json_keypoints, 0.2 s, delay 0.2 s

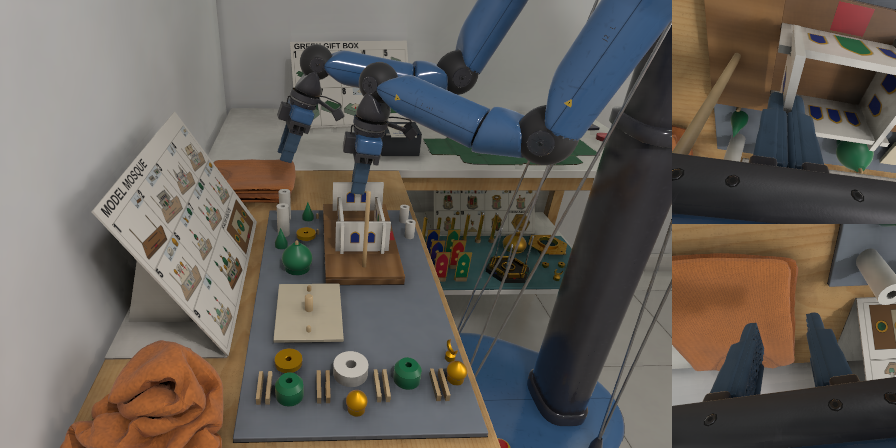R 624 -196 128, 33 6 -94, -17 99 0, 40. L 462 -29 119, 13 0 -99, 0 100 0, 5. Base. Camera 556 904 574, -4 -86 -51, -100 4 2
{"right": {"points": [584.1, -202.7, 240.4, 629.4, -224.9, 127.5, 619.1, -166.1, 127.6]}, "left": {"points": [446.3, -28.4, 237.6, 462.2, -16.2, 118.6, 462.2, -40.9, 118.7]}, "base": [0.0, 0.0, 0.000]}

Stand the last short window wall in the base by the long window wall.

{"right": {"points": [583.9, -202.3, 240.6, 629.3, -224.5, 127.7, 619.0, -165.8, 127.8]}, "left": {"points": [438.8, -27.9, 233.7, 454.8, -18.4, 114.8, 454.8, -38.4, 114.8]}, "base": [-0.1, 0.0, 0.000]}
